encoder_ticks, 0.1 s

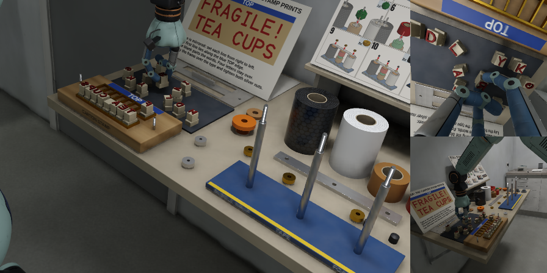R joints -4 31 91 -2 48 -75, 518 32 57, 0 -2 -100, 17 99 -2, 26, tips 0 28 102, 16 8 147, -16 7 147. Torso joints 230. Base. Camera -232 -695 589, 66 50 -56, 66 -74 11
2004,2402,3087,2022,2597,1195,26,0,28,102,16,8,147,-16,7,147,230,0,0,2048

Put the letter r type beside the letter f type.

2001,2371,3111,2004,2616,1431,12,0,28,102,6,6,143,-5,7,143,230,0,0,2048
